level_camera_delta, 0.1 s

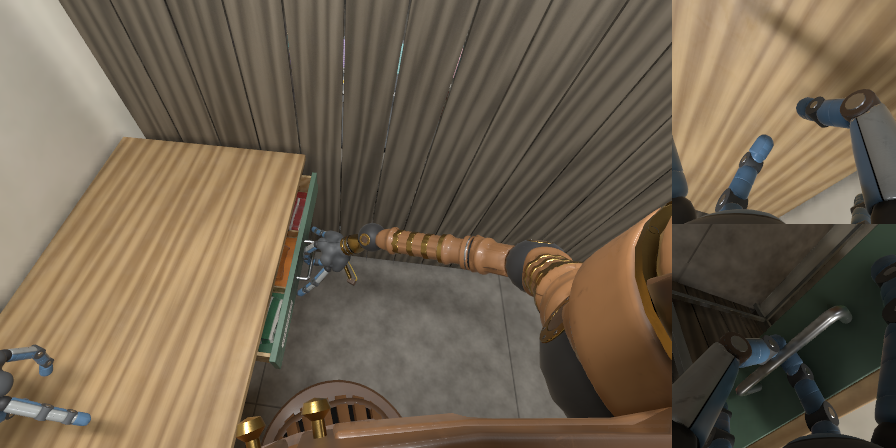R -92 1011 506, -70 71 10, -70 -70 10, 0, tips 0 -11 179, 116 0 177, 0 2 174, -124 0 174. L -615 742 84, 2 99 14, -37 14 -92, 44, tips 0 32 179, 146 0 157, 0 -32 179, -146 0 157. Base. Head -15 57. Camera 1739, 0 84 54, 100 0 0

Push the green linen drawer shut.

R497499502500500500501t500521486i500500500m500479484r494500496 L500500500t500500500i500500500m500500500r500500500 B500500500
